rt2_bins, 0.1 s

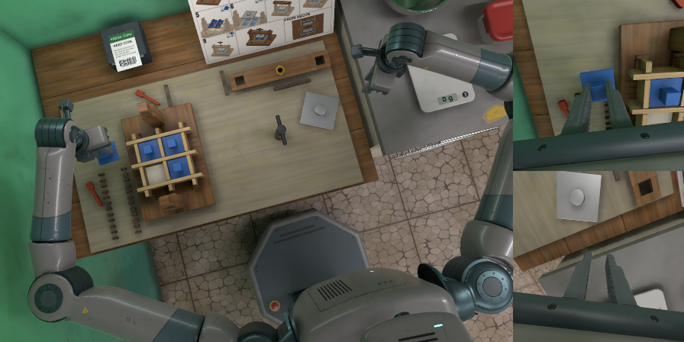R 594 -241 165, 0 0 -100, 84 -53 0, 24. L 641 523 109, 0 0 -100, 3 -100 0, 23. Base. Camera 358 157 1199, 9 -3 -100, -29 -96 0

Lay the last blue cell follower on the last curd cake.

0 128 128 128 128 128 128 207 117 115 134 128 128 126 255 128 128 128
